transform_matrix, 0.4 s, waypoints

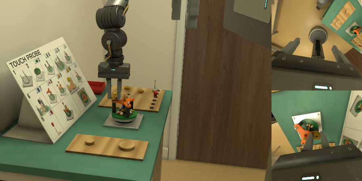R 465 -324 96, 0 0 -100, 96 -28 0, 24. L 366 128 452, 0 0 -100, 0 -100 0, 110. Camera 638 967 592, -18 -92 -34, -98 18 3
right matrix: 0.278 0.961 -0.004 0.465 0.961 -0.278 0.000 -0.324 -0.002 -0.004 -1.000 0.096; gripper: 0.024
left matrix: 1.000 0.001 0.000 0.366 0.001 -1.000 -0.001 0.128 0.000 0.001 -1.000 0.452; gripper: 0.110

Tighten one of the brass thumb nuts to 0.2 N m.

right matrix: 0.957 0.289 -0.003 0.465 0.289 -0.957 0.004 -0.325 -0.002 -0.005 -1.000 0.095; gripper: 0.014
left matrix: 1.000 0.001 0.000 0.365 0.001 -1.000 0.000 0.128 0.000 0.000 -1.000 0.452
